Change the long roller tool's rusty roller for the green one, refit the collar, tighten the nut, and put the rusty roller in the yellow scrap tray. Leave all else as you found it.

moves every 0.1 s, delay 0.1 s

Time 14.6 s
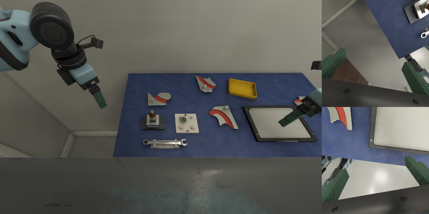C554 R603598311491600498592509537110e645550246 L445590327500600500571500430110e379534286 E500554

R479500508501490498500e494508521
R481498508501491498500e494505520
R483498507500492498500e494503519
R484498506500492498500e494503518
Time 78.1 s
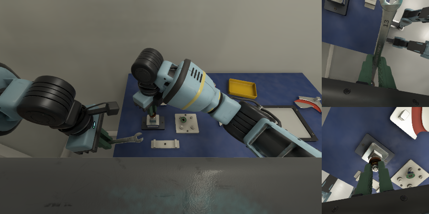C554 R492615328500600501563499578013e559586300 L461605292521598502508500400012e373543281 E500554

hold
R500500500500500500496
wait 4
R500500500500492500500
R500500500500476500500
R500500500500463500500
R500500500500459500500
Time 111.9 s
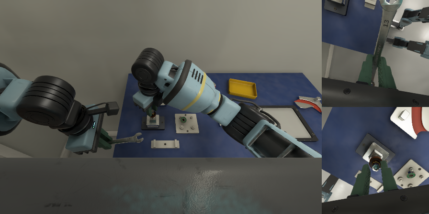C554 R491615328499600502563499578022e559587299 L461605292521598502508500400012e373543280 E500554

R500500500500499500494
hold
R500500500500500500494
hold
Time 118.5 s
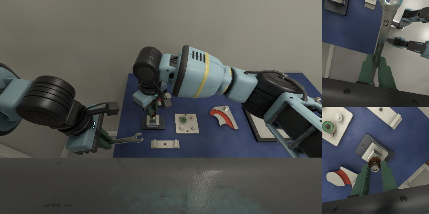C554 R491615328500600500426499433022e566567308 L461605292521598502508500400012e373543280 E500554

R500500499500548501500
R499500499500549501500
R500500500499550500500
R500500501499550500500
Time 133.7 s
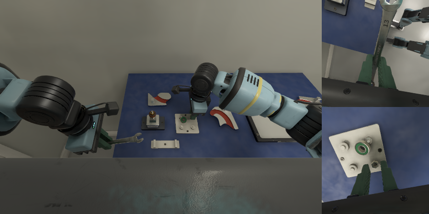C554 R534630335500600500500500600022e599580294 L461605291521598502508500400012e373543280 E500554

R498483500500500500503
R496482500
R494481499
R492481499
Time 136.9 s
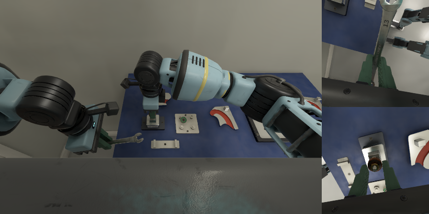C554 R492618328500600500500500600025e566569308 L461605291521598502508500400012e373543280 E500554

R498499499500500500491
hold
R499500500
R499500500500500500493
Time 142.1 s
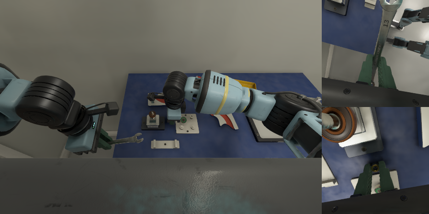C554 R512637330500600500500500600015e583578302 L461605291521598502508500400012e373543280 E500554

R500503500
hold
R500502500
R500502500
R500500500
hold
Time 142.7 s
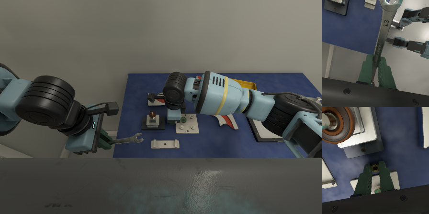C554 R511637331500600500500500600015e583578302 L461605291521598502508500400012e373543280 E500554

hold
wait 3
R500500500500500500514
R500500500500500500511
hold
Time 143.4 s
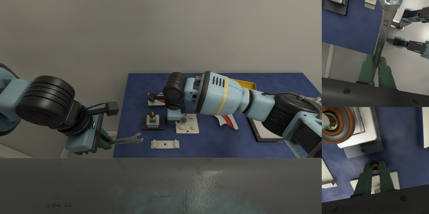C554 R511637331500600500500500600024e583578302 L461605291521598502508500400012e373543280 E500554

hold
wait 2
R500496500
R500491500
R500487500
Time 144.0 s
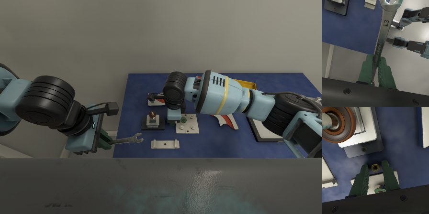C554 R512636330500600500500500600026e583578302 L461605291521598502508500400012e373543280 E500554

R500485500500500500503
R500484500
R499484500500500500503
R499484500
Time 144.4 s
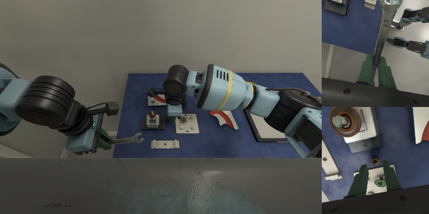C554 R511628331500600500500500600031e584575303 L461605291521598502508500400012e373543280 E500554

R499482500500500500503
R499481500
R498480499500500500503
R497479499
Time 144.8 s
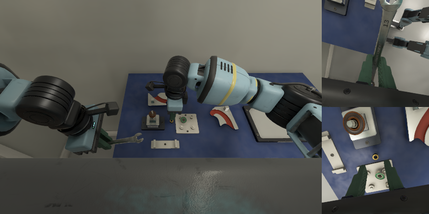C554 R511621330500600500500500600037e584571304 L461605291521598502508500400012e373543280 E500554

R496480499500500500503
R494481500
R491481499
R488482498
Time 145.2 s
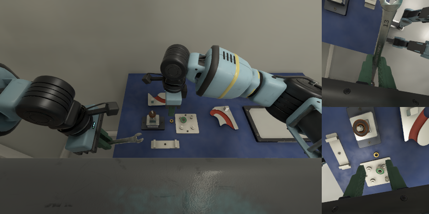C554 R508611330500600500500500600040e581568306 L461605291521598502508500400012e373543280 E500554

R484485498
R482490498
R480494497
R479499497
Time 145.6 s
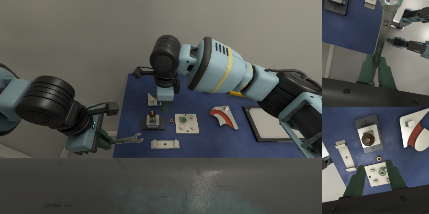C554 R500607329500600500500500600040e574566308 L461605291521598502508500400012e373543280 E500554

R480503498
R484508498
R488512499
R492515500
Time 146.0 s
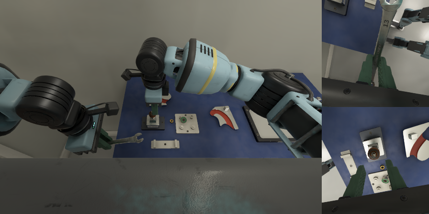C554 R493611328500600500500500600040e567567308 L461605291521598502508500400012e374543280 E500554

R495515500e497504499
R497515500
R498514500
R499513499
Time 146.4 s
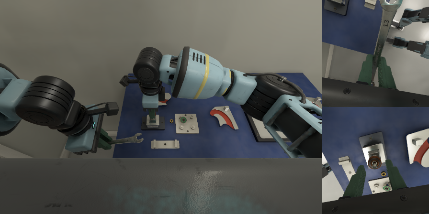C554 R492617328500600500500500600040e566569308 L461605291521598502508500400012e373543280 E500554

R500511499
R500506500
hold
hold
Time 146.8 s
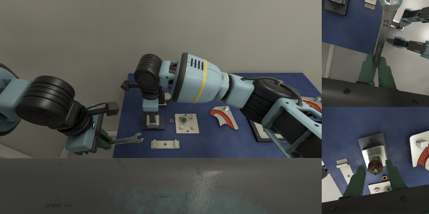C554 R492619328500600500500500600040e566571307 L461605291521598502508500400012e373543280 E500554

R500500500
R500500500500500500494
hold
R499500500500500500496
hold
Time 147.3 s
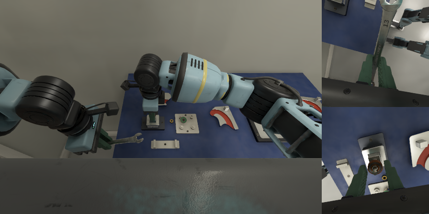C554 R492620328500600500500500600030e566571307 L461605291521598502508500400012e373543280 E500554

hold
R501500500500500500492
hold
R500500500
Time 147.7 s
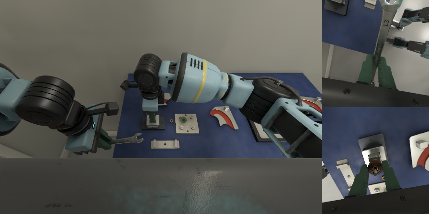C554 R492619328500600500500500600027e566571307 L461605291521598502508500400012e373543280 E500554

hold
R500500500500500500493
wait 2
R500499500500500500504
R500498500
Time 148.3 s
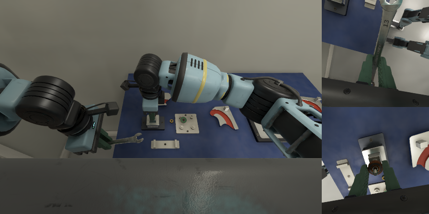C554 R492619328500600500500500600027e566571307 L461605291521598502508500400012e373543280 E500554

R500496500
R500495499
R500494499
R500494499
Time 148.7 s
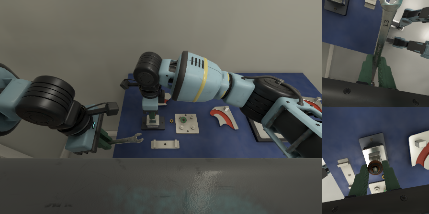C554 R492617328500600500500500600027e566570308 L461605291521598502508500400012e373543280 E500554

R500494500
R500495500
R500494500
R500494500
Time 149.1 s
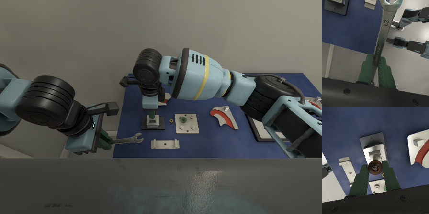C554 R492615328500600500500500600027e566569308 L461605291521598502508500400012e373543280 E500554

R500494500
R500494500
R500494500
R500496500
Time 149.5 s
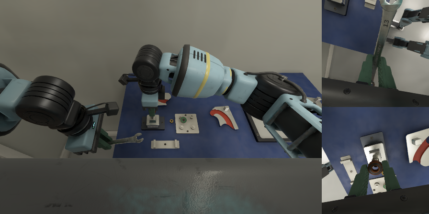C554 R492612328500600500500500600027e566567308 L461605291521598502508500400012e373543280 E500554

hold
hold
R503496500
R507492499
R513492498
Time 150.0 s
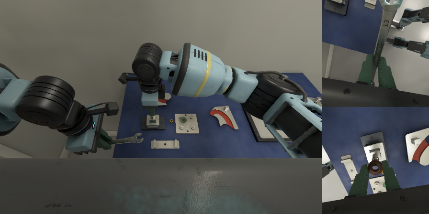C554 R493611328500600500500500600027e567567308 L461605291521598502508500400012e373543280 E500554

R517495498
R520498498
R522501498
R524503497
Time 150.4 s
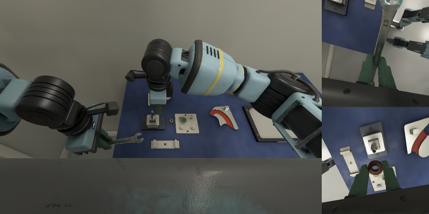C554 R501609327500600501500499600027e575567308 L461605291521598502508500400012e373543280 E500554

R525505497
R525507496
R525508496
R525508497e525500492
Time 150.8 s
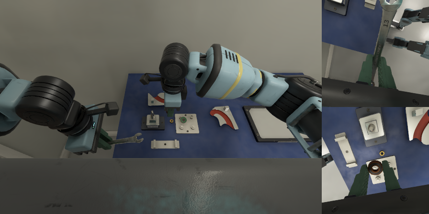C554 R512612325499600501500499600027e586569305 L461605291521598502508500400012e373543280 E500554

R525509498
R525510497
R525513496
R523514497
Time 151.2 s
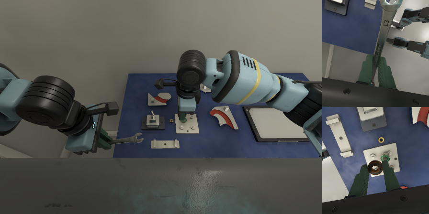C554 R523617324500600501500499600027e597570300 L461605291521598502508500400012e373543280 E500554

R521515497
R518516498
R515516498
R511516499
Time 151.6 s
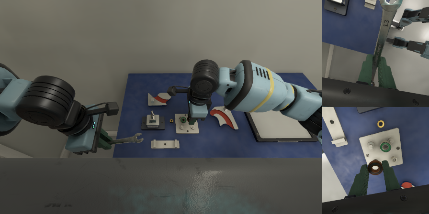C554 R531623323500600500500500600027e604572296 L461605291521598502508500400012e373543280 E500554

R508516499
R505516499
R502514500
R501508500
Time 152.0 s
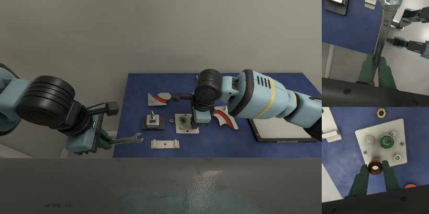C554 R534630323500600500500500600027e605575294 L461605291521598502508500400012e373543280 E500554

hold
hold
hold
R500501500
R499503499
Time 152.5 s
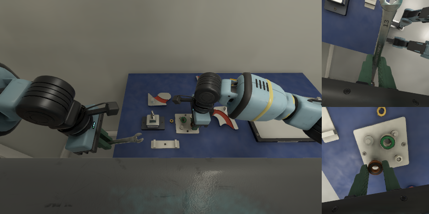C554 R534631323500600500500500600027e605575293 L461605291521598502508500400012e373543280 E500554

R499504499
R499504499
R500503500
R500503500
